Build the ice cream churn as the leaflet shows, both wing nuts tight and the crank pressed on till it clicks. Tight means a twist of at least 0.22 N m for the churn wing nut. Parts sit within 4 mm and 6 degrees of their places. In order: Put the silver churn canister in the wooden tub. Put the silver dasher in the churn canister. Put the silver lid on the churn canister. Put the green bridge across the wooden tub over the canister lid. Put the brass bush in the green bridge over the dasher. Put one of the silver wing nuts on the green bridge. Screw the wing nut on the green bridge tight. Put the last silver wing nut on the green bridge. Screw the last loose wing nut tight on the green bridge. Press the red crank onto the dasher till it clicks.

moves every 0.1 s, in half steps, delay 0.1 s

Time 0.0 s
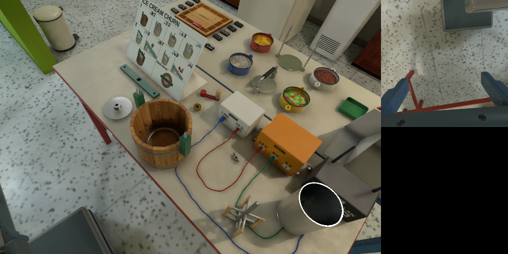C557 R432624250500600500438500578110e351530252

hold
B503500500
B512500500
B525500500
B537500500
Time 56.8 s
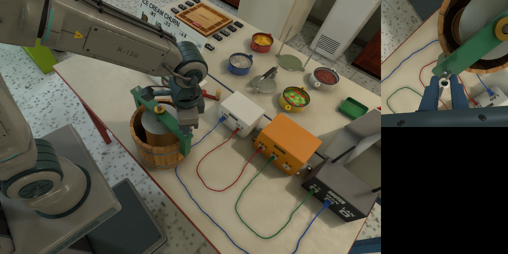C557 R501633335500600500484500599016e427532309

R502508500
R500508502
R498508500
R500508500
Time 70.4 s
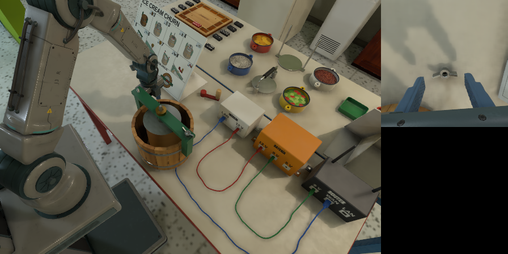C557 R465690402500600500562500578060e440557359

R500528500
R500516500
R500508500
hold
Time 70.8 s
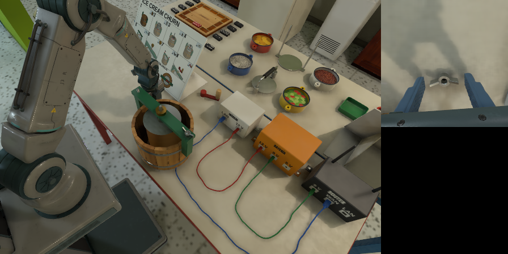C557 R465696402500600500562500578060e442560362

hold
R500498498500498500460
R500498498500498500460
R500500500500500500460
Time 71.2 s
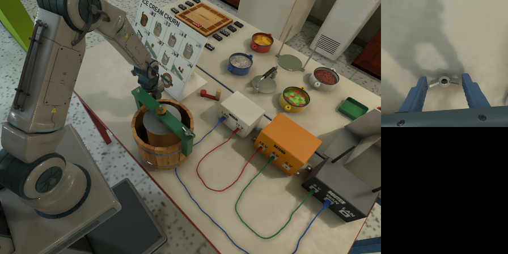C557 R465696402500600500562500579041e442561363

R500500500500500500490
R500500500500500500490
R500500500500500500490
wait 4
R500478500
R500456500500496500500
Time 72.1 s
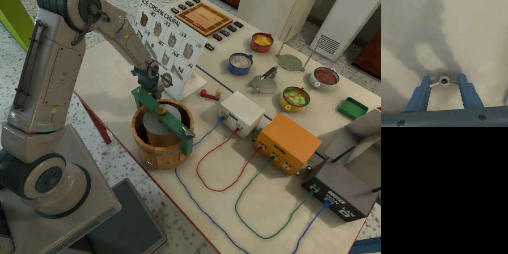C557 R465695402500600500562500579041e442561363

R500444498500482500500
R500442498500470500500
R500440500500464502500
R500440500500464502500
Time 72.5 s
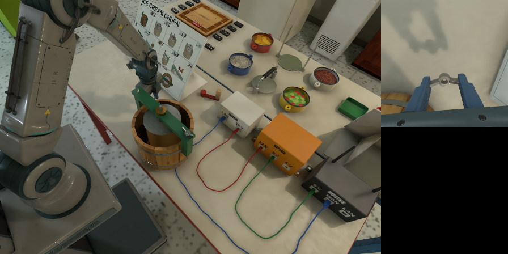C557 R465683402500600500548500587041e440554356

R500440500500464500500
R500440500498464500500
R500440500498462500500
R502440500500462500500
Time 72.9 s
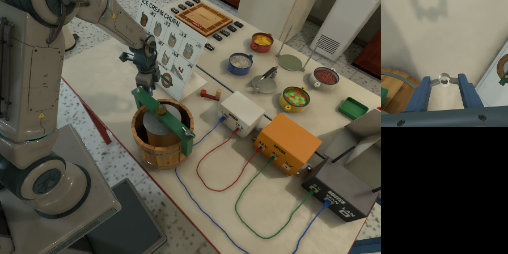C557 R465670402500600500523500597041e439547348

R500440500500464500500
R500440498498464500500
R500440500498464500500
R500440500500464500500
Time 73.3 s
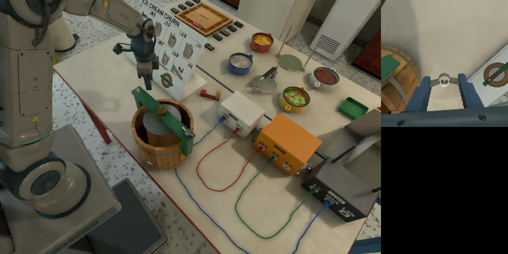C557 R465658402500600500498500600041e437543340

R500440500500464500500
R500440500500464500500
R500440500500464500500
R500440500498464500500
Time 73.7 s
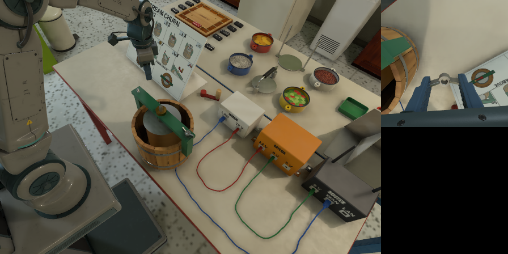C557 R465643402500600500467500595041e434539333

R500440500498462500500
R500440500500462500500
R499442494500464500500
R497448486498464500500
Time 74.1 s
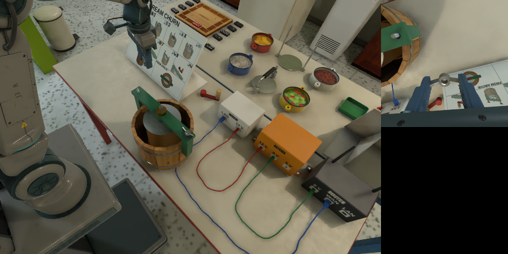C557 R465630401500600500442500582041e432536328

R493470469498464500500
R489492451500464500500
R486506440500464500500
R486510440498464500500
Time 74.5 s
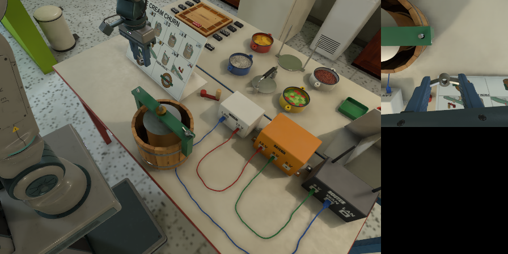C557 R464625394500600500422500563041e427534321

R485510442498464500500
R485512444498464502500
R489516451500470500500
R492522463500478500500
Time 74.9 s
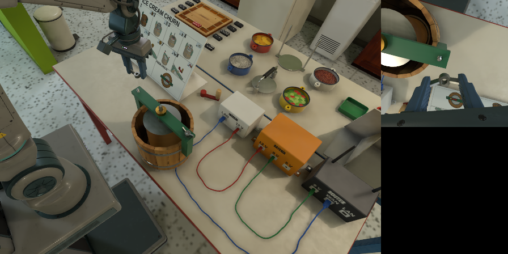C557 R461628381500600500408500540041e421531313

R495524479500488500500
R497522488
R499514496
hold
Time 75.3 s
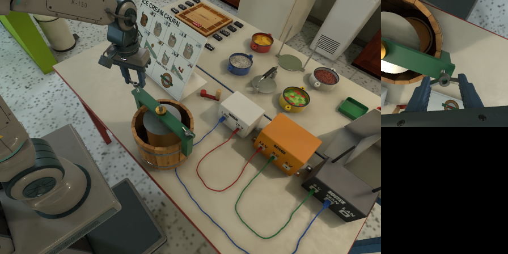C557 R460632377500600500405500532041e419531311

hold
hold
R502502500500498500500
R504504499500496500500
R504506499
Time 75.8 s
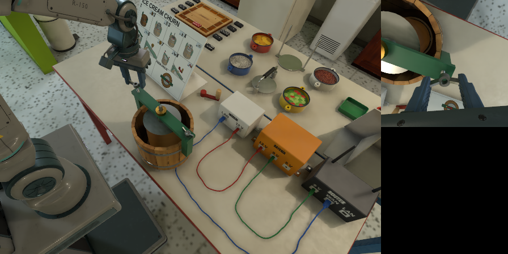C557 R460633377500600500405500531041e419531311

R502508498
R500508498
R500508500
R500508500
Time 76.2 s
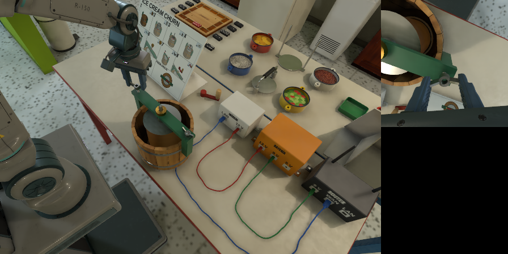C557 R460635377500600500405500531041e420531312

R500508500
R500508500
R500508500
R500508500
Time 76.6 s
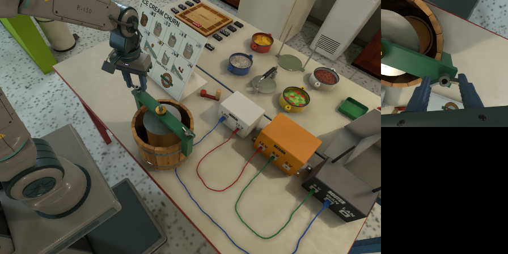C557 R460636377500600500405500531041e420531312

hold
hold
hold
R500500500500546500500
R500502500500592500500
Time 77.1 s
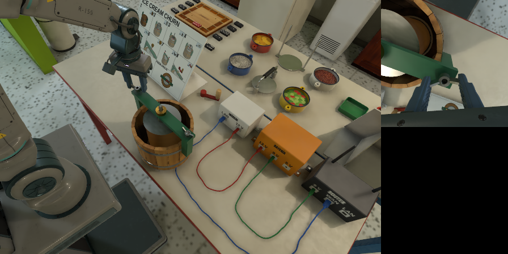C557 R461637377500600500405500531041e421531313

R500502500500610500500
R500500500502604500514
R500496500502566500513
R498492498
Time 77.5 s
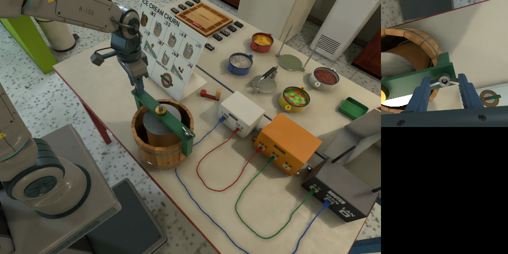C557 R461637377500600500450500587043e421531313

R484492491
R472494484
R482496473
R502500471500498500500
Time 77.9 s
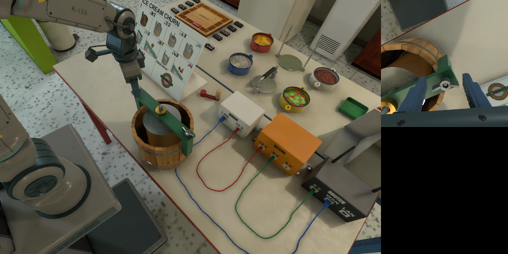C557 R458636375500600500459500591054e418531311

R525500494498488500500
R544500521498478500500
R557502524500474500500
R560502511500474500500
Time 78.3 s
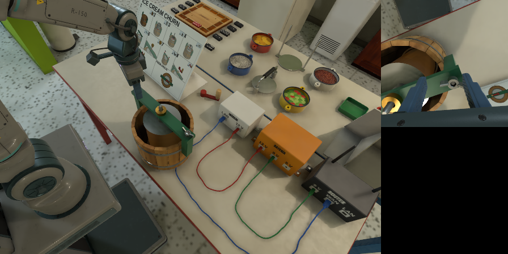C557 R461636373500600499451500587054e419531311

R546500488500472500500
R530500471500472500500
R507500457500474498500
R486500456500474498500
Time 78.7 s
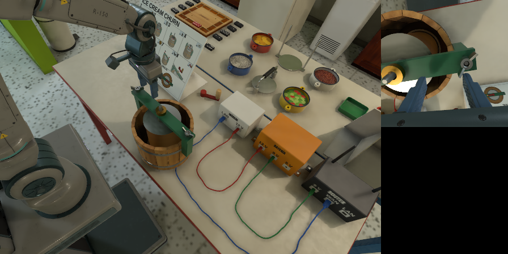C557 R471636372499600500434500575055e424532313

R466500469500472500500
R457500483500472500500
R459500509498472500500
R470500531498472500500
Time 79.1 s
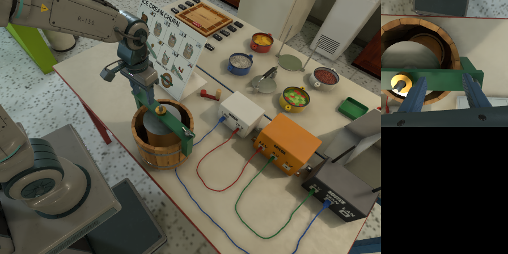C557 R466636366500600500421500561054e417530308

R489502550498472500500
R509500559500472500500
R527500555500472502500
R541500544500474500500
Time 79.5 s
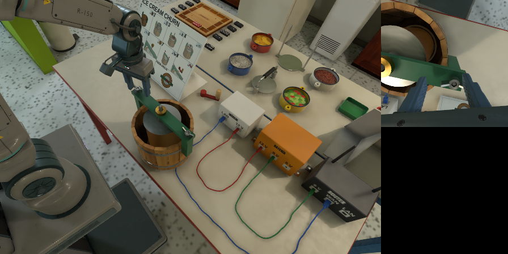C557 R463636374500600499410501543054e421531312

R547500516500474500500
R543500492502474500500
R530500469502474500500
R513500456500474500500
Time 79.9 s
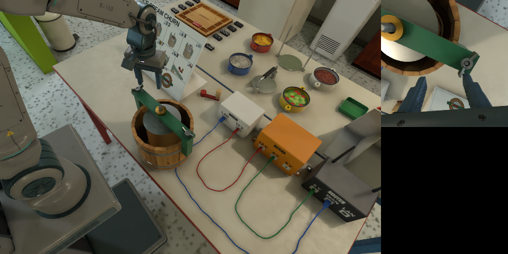C557 R472636380500600500403500524054e428533317

R492500455500472500500
R475502461500472498500
R462500484500472498500
R457500508498472500500
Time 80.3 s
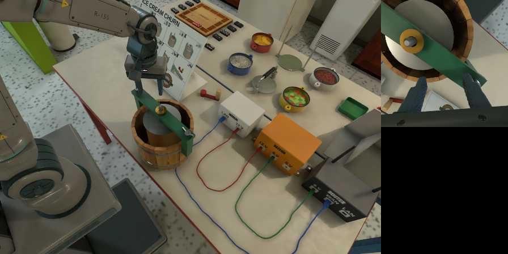C557 R471637371500600500400500503054e423531312

R462500533498472500500
R473500551498474500500
R491500561500474502500
R510500561500472502500e543512529
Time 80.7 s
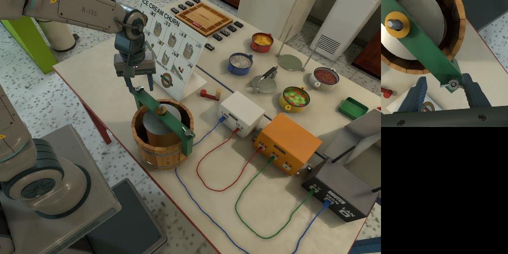C557 R464637376501600499401500483054e422531313

R530500540500472500500
R541500517500474500500
R541500493502474500500
R537500471502474500500
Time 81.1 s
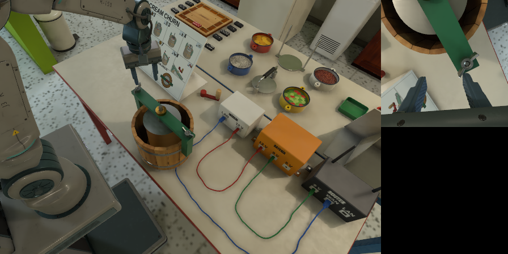C557 R467637385500600499406499465055e431534319

R519500457500474500500
R500502453500472498500
R476502466500472500500
R459500483498472500500
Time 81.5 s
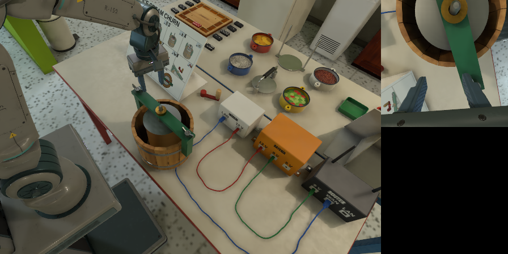C557 R473637379500600500415500447054e429533315

R450500505498472500500
R446500526500474500500
R459500544500474500500
R475500555498472500500
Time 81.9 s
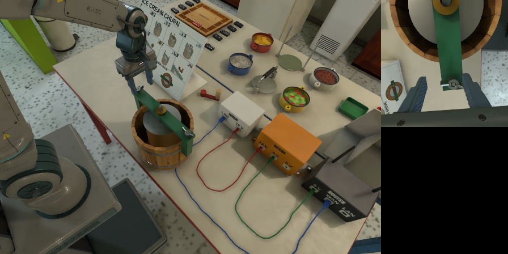C557 R463637378500600500430500429054e424532313

R501500551500472500500
R521500538500474500500
R536500516500474500500
R546502496500474500500
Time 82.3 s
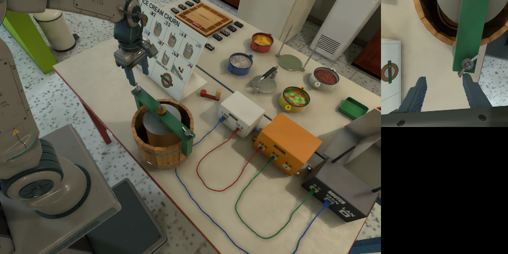C557 R461637387501600499444500417055e430534319

R543500472
R531500456502494500500
R504500452
R480500457500500500500
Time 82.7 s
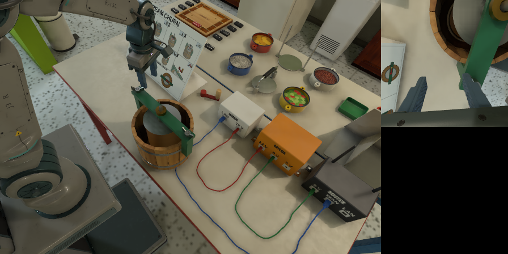C557 R470637384500600500456500410054e432534317

R468500474
R465500491
R466502506
R471502509
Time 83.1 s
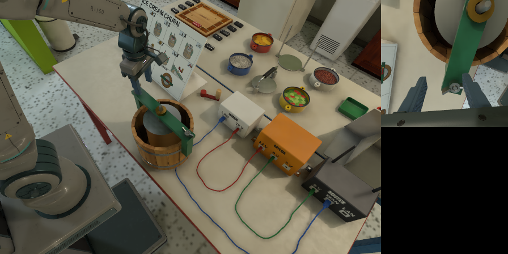C557 R466637378501600500457501410054e426532313

R481506496
R492510481
R498508482
R500502492
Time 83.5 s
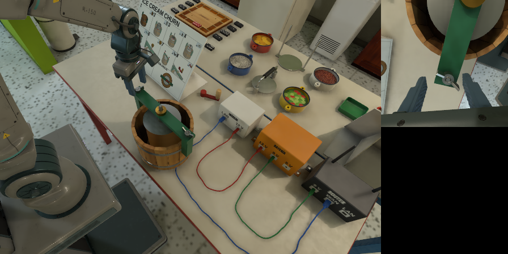C557 R461639377500600500457500410054e424532313

hold
hold
R500498502500500500460
R500500502500500500460
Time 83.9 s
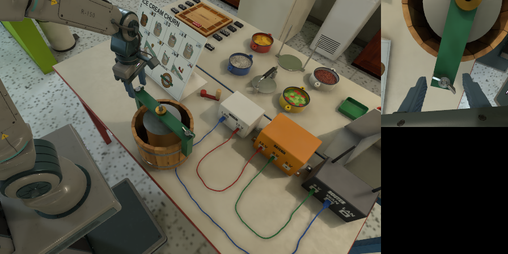C557 R461639376500600500456500410054e423531312

R500500500500500500464
R500500500500502500500
R500500500500514500500
R500500500500530500500
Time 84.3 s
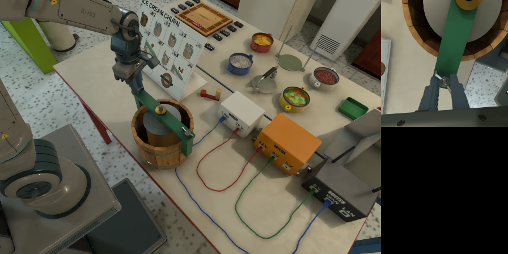C557 R461639377500600500456500410017e423531312

R500500500500552500500
R500500500500568500500
R500500500500572500500
R500500500500568500500
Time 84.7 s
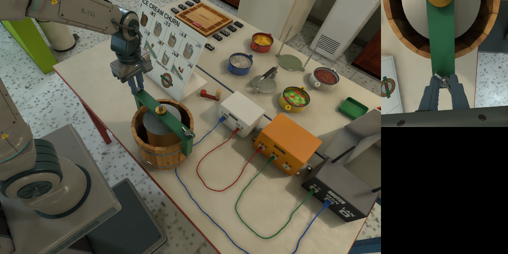C557 R461639377500600500432500426016e423531313

R500500500502558500500
R500500500502546500500
R500500500500528500500
hold
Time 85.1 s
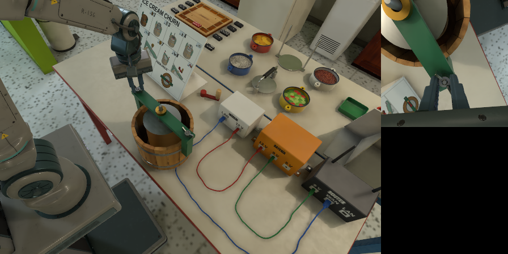C557 R461639377500600500406500465016e423531313

hold
R500500500500510500500
R500500500500520500500
R500500500500524500500
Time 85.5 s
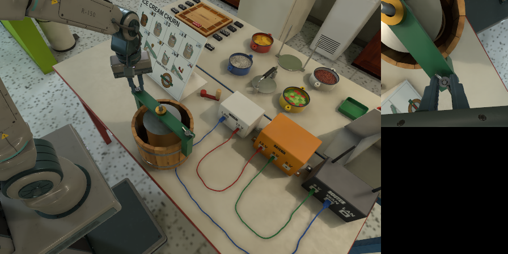C557 R461639377500600500404500473016e423532313

R500500500500524500500
R500500500500524500500
R500500500500524500500
R500500500500498500500
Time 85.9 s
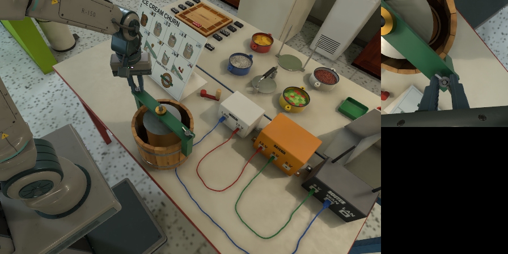C557 R461639377500600499400500492016e423532313

hold
hold
hold
hold
R500500500500500500540
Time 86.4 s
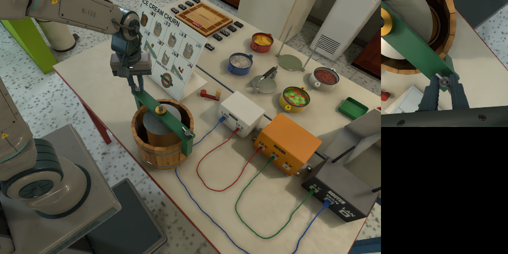C557 R461639377500600499400500491016e423532313

R500500500500500500540
R500500500500500500523
hold
R500496500
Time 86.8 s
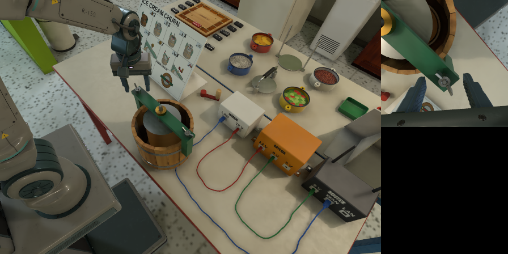C557 R461639377500600499400500491060e423532313

R502480500
R505460503
R525450519502496502500
R552454538505490503500
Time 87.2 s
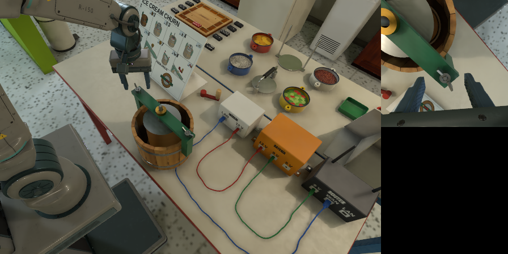C557 R461634377500600500400500491060e421531312

R571480550505488503500
R573512553507488503500
R572538554507488503500
R569554552509488502500
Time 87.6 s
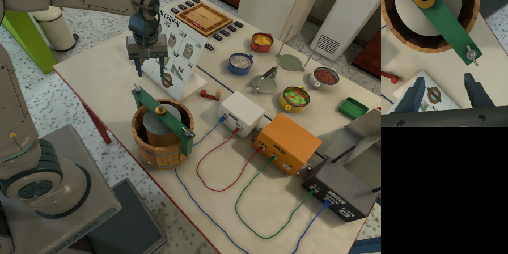C557 R472629385498600503401498484060e431534318

R566562549509488502500
R566564547509486502500
R566564549508486500500
R567564551508488500500
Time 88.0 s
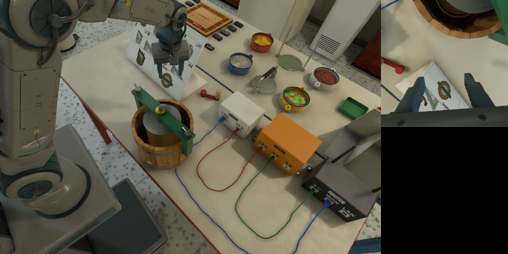C557 R488642398494599509404497473060e449542327

R565562551508488500500
R564562549509488502500
R564562549511488502500
R564564549510488500500
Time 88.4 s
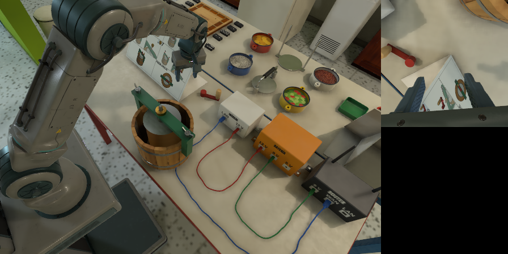C557 R502656409492599513407497464060e464555336

R564562549508486500500
R562560548508488500500
R552558540508490500500
R538552530506492499500
